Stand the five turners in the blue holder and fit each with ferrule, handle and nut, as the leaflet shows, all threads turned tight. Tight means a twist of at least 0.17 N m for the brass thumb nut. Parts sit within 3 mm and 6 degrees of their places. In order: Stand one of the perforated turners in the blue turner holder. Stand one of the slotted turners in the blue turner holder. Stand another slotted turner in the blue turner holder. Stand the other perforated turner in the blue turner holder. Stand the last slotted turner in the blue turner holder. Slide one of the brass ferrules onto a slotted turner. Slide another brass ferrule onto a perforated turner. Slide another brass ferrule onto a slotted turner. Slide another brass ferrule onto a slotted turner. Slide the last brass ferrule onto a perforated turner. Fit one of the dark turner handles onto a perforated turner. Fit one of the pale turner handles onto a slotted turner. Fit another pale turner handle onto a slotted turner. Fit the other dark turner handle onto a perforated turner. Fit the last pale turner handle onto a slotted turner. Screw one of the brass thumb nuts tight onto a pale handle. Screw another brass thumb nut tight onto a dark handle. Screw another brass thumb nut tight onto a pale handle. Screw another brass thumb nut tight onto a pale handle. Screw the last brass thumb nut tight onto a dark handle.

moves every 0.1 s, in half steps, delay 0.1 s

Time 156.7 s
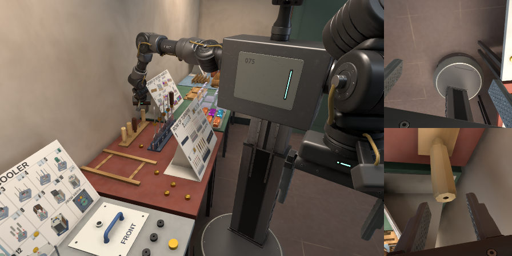C528 R428656612492579561401500487046e452542557 L553571315500600500418500558110e609491341

R499542498e475544467
R502532499e485536476
R503516501
R502506499
hold
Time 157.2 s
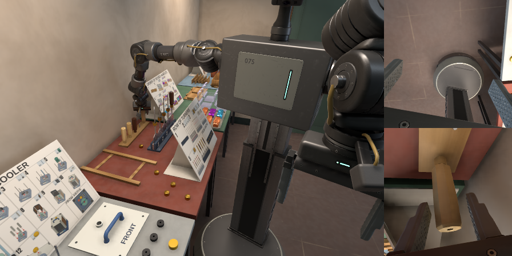C528 R428665612492579561401500487046e446551549 L553571315500600500418500558110e609491341

R502500499500500500460
R500500500500500500460
R500500500500500500460
R500500500500500500466
hold
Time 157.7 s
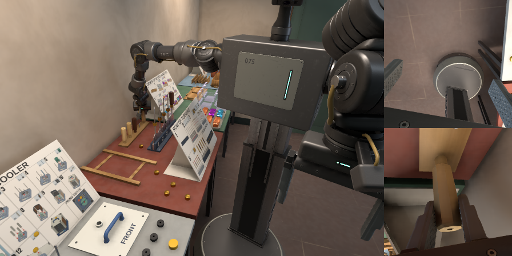C528 R428665612492579561401500487027e446551549 L553571315500600500418500558110e609491341

hold
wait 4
R500478500
R502454499e517448528
R504432499e526428535 Le502496499
R512426491498504501500
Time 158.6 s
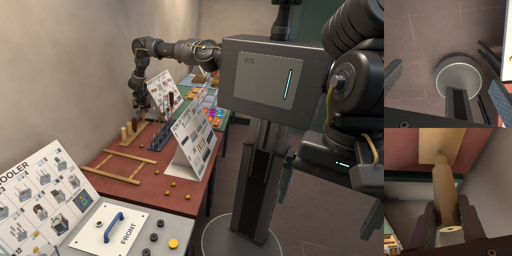C528 R428659612492579561401500487027e448547552 L553571315500600500418500558110e609491341

R529418474496516501500
R548412456494530500500
R564408444492540501500
R570408437494546500500
R572408436496550500500
